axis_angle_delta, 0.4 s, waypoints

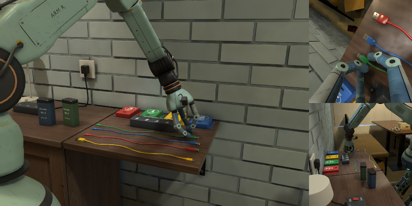R 456 -343 829, -5 -47 -88, 10 88 -47, 27, tips 0 11 130, 23 13 147, -23 13 147. Base. Camera -418 -411 1159, 94 22 -26, 23 -97 1

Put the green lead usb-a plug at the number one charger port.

position: 0.0 -0.3 -0.4; rotation: -0.23 -0.96 0.17 0.1; gripper: 2.6; thumb: 0.0 0.1 -0.3; index: -0.2 -0.1 0.0; middle: 0.2 -0.2 0.0
